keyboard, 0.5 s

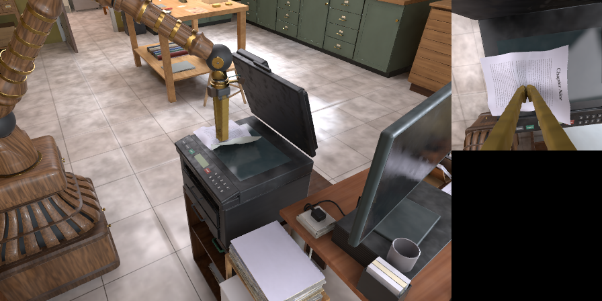R -35 708 1086, 0 100 0, 50 0 -87, 0. Camera 1585, -2 59 81, 100 3 0

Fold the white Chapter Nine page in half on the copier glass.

> a1 f5
